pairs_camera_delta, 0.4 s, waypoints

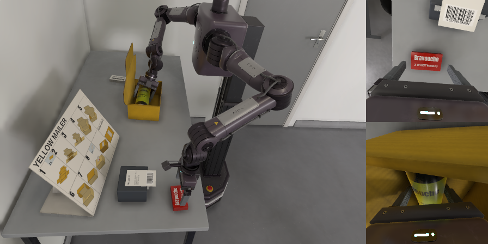R -238 -141 1385, -40 89 21, 90 33 30, 82. L -9 257 915, -23 75 62, -14 -65 74, 110. Base. Camera 855, 11 -76 -64

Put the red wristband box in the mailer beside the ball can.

R: position x=+16 y=-53 z=-40 rotation rx=+0.0 ry=-3.7 rz=+4.4 grip=-1 | L: position x=+0 y=+0 z=+0 grip=+1 | base forward=+0 left=+0 turn_left=+0.0
